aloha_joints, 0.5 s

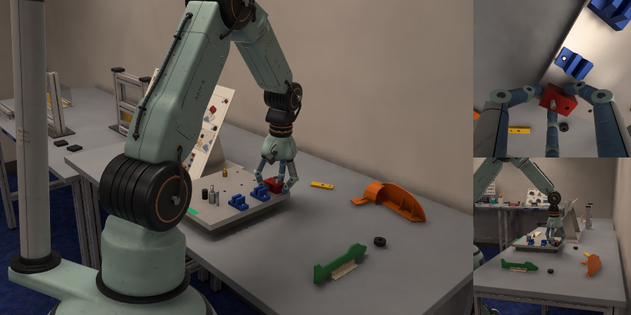R joints 8 23 107 4 41 -77, 456 -62 61, 1 2 -100, 40 91 3, 42, tips 0 -28 145, 26 15 146, -25 15 146. Torso joints 255. Base. Camera -623 -450 612, 84 39 -38, 43 -90 1
[0.145, 0.405, 1.859, 0.072, 0.716, -1.351, 0.30, 0.000, -0.028, 0.145, 0.026, 0.015, 0.146, -0.025, 0.015, 0.146, 0.255, 0.000, 0.000, 0.000]

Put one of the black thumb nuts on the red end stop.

[0.145, 0.398, 1.857, 0.071, 0.725, -1.350, 0.33, 0.000, -0.032, 0.147, 0.028, 0.016, 0.147, -0.027, 0.016, 0.146, 0.255, 0.000, 0.000, 0.000]
